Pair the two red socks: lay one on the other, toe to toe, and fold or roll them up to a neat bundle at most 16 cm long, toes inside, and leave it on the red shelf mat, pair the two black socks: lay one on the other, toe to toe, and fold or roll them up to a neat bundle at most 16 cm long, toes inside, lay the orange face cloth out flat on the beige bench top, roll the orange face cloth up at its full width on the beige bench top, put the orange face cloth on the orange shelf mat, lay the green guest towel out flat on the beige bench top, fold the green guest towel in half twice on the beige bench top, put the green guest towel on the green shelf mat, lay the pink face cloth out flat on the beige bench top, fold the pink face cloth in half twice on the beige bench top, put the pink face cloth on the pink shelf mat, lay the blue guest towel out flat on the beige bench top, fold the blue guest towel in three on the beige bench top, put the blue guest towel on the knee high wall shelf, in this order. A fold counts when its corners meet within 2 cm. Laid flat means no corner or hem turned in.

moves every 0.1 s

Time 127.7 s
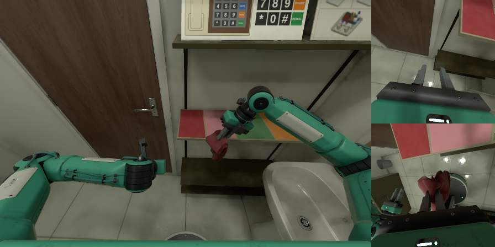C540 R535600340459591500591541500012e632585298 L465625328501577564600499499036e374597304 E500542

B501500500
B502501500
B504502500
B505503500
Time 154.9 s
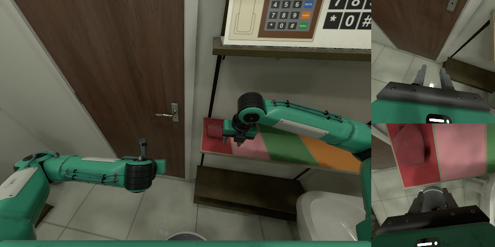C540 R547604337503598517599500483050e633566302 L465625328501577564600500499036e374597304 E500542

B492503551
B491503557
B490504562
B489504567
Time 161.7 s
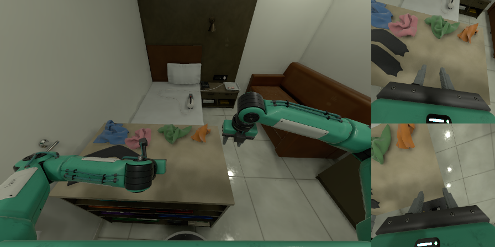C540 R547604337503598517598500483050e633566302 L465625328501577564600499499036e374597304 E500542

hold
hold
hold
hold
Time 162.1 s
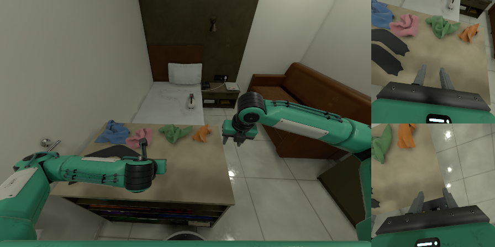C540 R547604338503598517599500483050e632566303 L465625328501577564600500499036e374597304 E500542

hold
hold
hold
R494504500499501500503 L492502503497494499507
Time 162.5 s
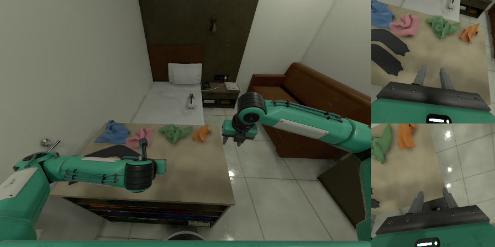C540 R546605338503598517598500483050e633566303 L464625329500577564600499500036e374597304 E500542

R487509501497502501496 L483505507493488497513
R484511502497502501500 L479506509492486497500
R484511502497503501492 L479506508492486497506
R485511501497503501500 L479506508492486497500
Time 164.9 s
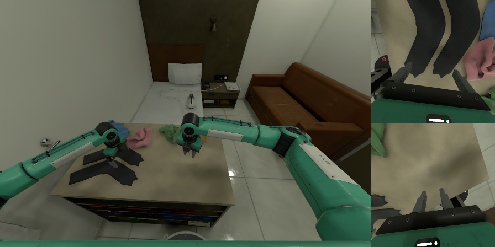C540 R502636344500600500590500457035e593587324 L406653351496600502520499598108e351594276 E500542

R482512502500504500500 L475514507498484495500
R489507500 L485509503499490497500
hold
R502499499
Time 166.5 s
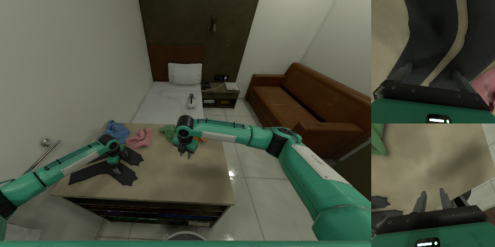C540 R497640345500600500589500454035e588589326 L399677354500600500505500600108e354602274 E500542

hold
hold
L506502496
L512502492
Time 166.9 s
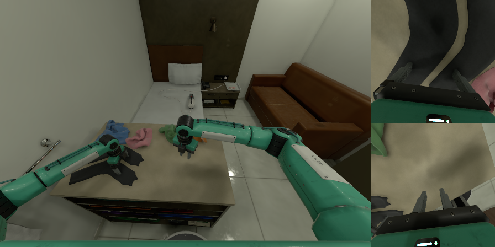C540 R497640345500600500589500454035e588589326 L400677353500600500505500600108e354602274 E500542

L515502489
L516502488e501501501
L516502489
L516502490
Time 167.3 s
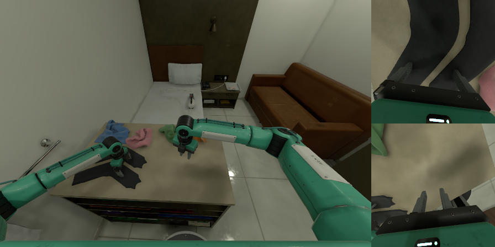C540 R497640345500600500589500454035e588589326 L406677349500600500505500600108e354602274 E500542

L517502490
L519502490
L521502491
L521502492
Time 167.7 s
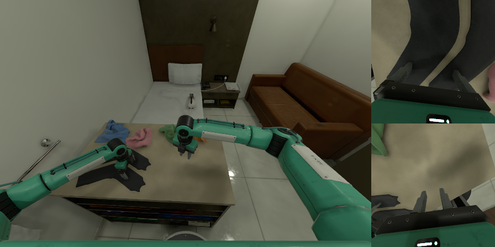C540 R497640345500600500589500454035e588589326 L413677346500600500505500600108e356604275 E500542

L521502493
L521501493
L522501494
L523502496
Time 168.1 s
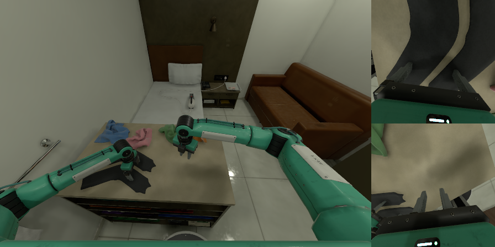C540 R497640345500600500589500454035e588589326 L422677344500600500505500600108e359607276 E500542

L524502497
L524502496
L524502496
L524502497e512508511
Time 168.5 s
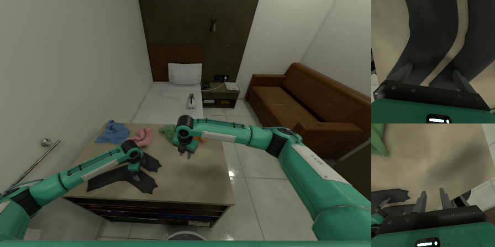C540 R497640345500600500589500454035e588589326 L430677344500600500505500600108e363611280 E500542

L525502497
L523502497
L515502497
L506502498
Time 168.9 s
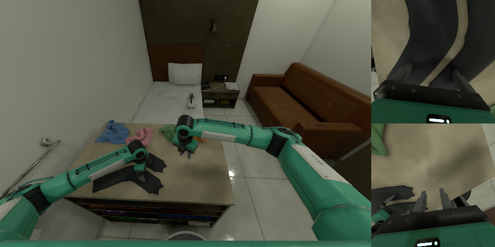C540 R497640345500600500589500454035e587589326 L438676343500600500505500600108e367614283 E500542

hold
hold
R498501499 L497490499
R496502500 L493478500
R494502499 L490472502
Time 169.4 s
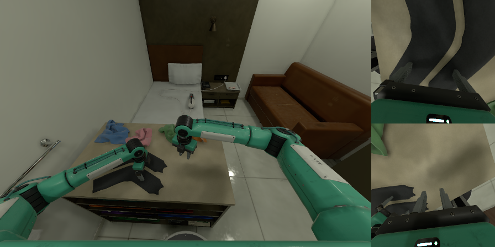C540 R496640345500600499589499454035e586589326 L437672343500600500505500600108e366612283 E500542

R492502499 L487474501500501500489
R490504499 L482478501500507500500
R488505500 L477482502500513500488
R486505501 L474486503500516500500
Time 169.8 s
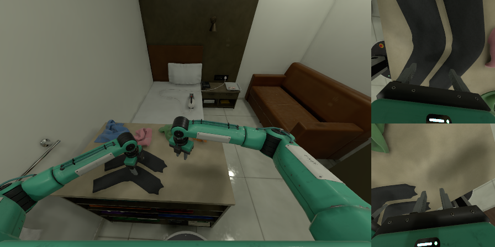C540 R492642345500600499589499454035e582591326 L430664344500600500512500599087e360606281 E500542

R485505501 L472488503500516500489e485480494
R486506501 L470488503500516500500
R486506500 L470488503500516500488
R485507501 L471489503500516500500
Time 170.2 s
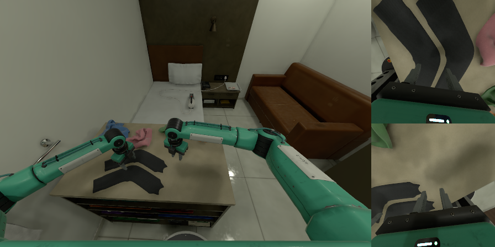C540 R486645346500600499589499454035e576592327 L418659346501600500535500594064e353597277 E500542

R485506501e484501502 L471489503500516501489
R485506501e484500502 L471489503500516500500
R485505501 L472491503500516500495
R484505501 L472493503500516500500
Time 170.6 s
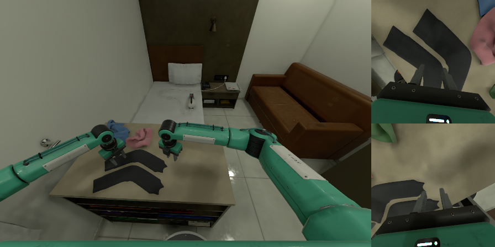C540 R478648347500600499589499454035e569593328 L403654348501600500560500580046e348591273 E500542

R484504501501500501503 L472495503500515500496
R484504501 L472496504500515501500
R484503501500500500495 L473497505500515501495
R484503501 L473498505500516500500
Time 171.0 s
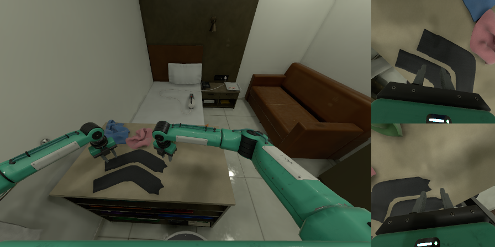C540 R471650348500600500589500454032e561594328 L391653350500600500576500564037e346587269 E500542

R484503501 L472498505501516500496
R484503501 L473498504501515500500
R485503501 L475497504500514500500
R492502500 L484497503500509501500
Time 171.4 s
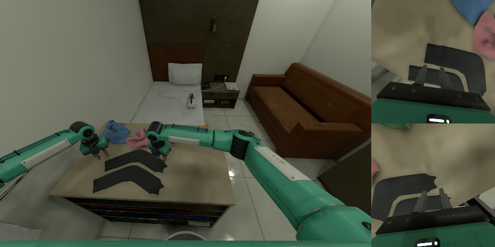C540 R463652349500600499589499454032e554595327 L379653352501600500589499545033e344584267 E500542

R498500500
hold
L502499499500500500500
hold
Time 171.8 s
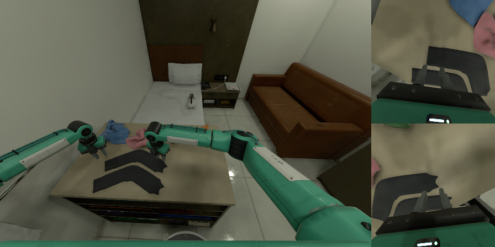C540 R463652349500600500589500454032e553595327 L378653353500600500590500543033e344583267 E500542

hold
hold
hold
L502498498
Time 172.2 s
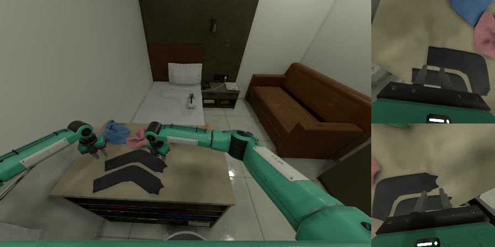C540 R463652349500600500589500454032e553595327 L378653353500600500590500543033e344583267 E500542

R502499499
hold
hold
hold
R498513498e495503498 L499512497500500500503
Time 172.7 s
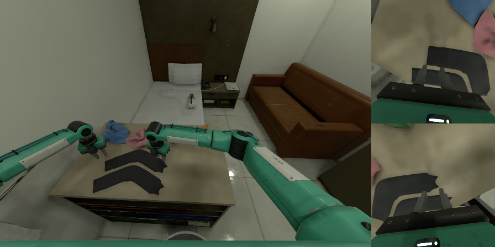C540 R463652349500600500589500454032e553595327 L378653353500600500590500543033e344583267 E500542

R496526498500501500500 L497525496
R494531498500502500500 L496531496500500500495
R494530498 L495531496
R495530498501502500500 L495530496
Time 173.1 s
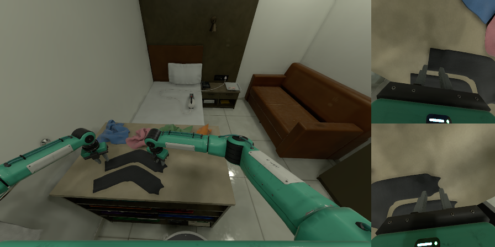C540 R460665349500600499588499452032e550600325 L376665351501600499590500543031e345587266 E500542

R496528498 L496528496e504508503
R497520499 L499520497
R500513499 L500513499
R501510499 L501509499
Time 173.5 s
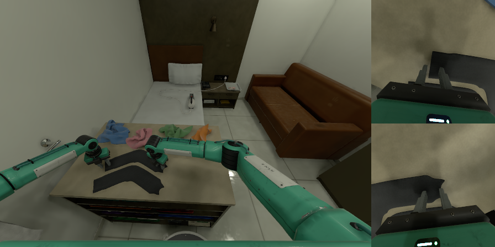C540 R459675348500600500587500451032e547604322 L375675351501600500590500543031e346590267 E500542

R501508499 L501508499
R501504499 L501504499
hold
L501502499
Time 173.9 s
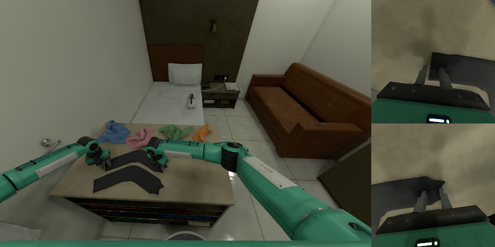C540 R459677349500600500587500451032e546605322 L374677351501600500590499543031e346591267 E500542

hold
R501501499499500500492 L501502499500500500495
R500501500 L502502499
R499501500500500500490 L502502499499500501494
R499501500 L503502500
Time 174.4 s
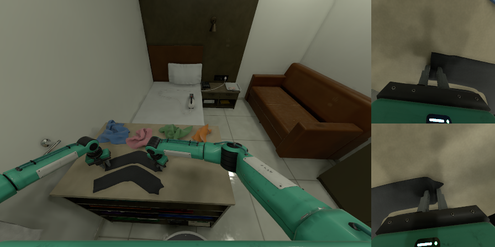C540 R458677349500600500587500451019e546606322 L375677351501600500590499543020e346591268 E500542

R499501500500500500496 L503502500500500501493
R498501501 L504502501
R498501501500500500495 L503502500500500500497
R498501501 L503502500
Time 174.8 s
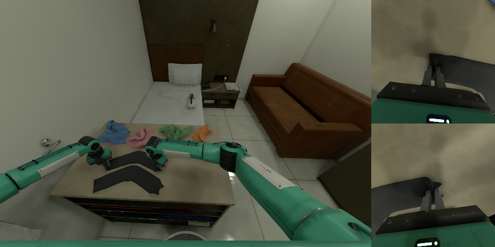C540 R457677350500600500587500451010e544605322 L376677352501600500590499543009e347592268 E500542

R499501501500500500497 L503502500499500500497
R499501501 L504501500
R499501500500500500495 L504501500
R499501500 L504501500
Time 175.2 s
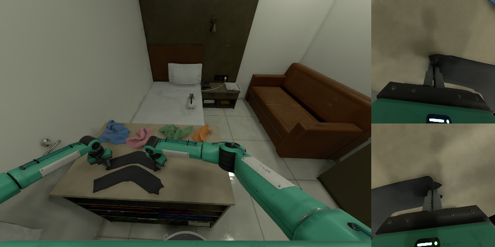C540 R456677350500600500587500451003e544605321 L376677352501600500590500543005e347592269 E500542

R499501500 L504501500
hold
R500501500
hold
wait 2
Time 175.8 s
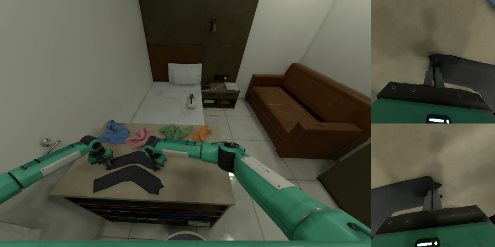C540 R456677350500600500587500451003e543605321 L377677352501600500590500543005e347592269 E500542

R501486501e500491505 L502487500
R502471502e503485509 L502472501
R502463502e503483510 L501462501
R501462499e502484508 L502461499
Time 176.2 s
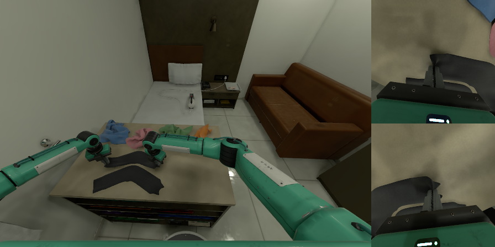C540 R456667351500600500587500451003e545600324 L378667353501600500590500543005e346588268 E500542

R500460498e501483508 L502460497
R500460496 L501459496
R501462493 L500462493
R501467488 L500467489
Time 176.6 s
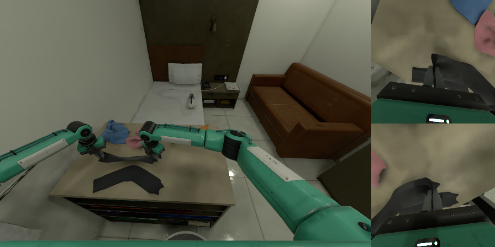C540 R456650349500600500587501451003e547593327 L378651351501600500590500543005e343582265 E500542

R500477483 L500477483
R500486479 L500486479
R500494476 L499494476
R500500474e500503499 L499499475
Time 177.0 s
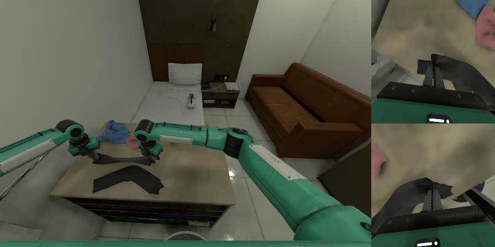C540 R455644341500600500587500451003e548592328 L377644343501600500590500543005e340576259 E500542

R500504474e499504498 L499502476
R500505477 L499505477
R500509482 L500509482
R500513487 L501513487
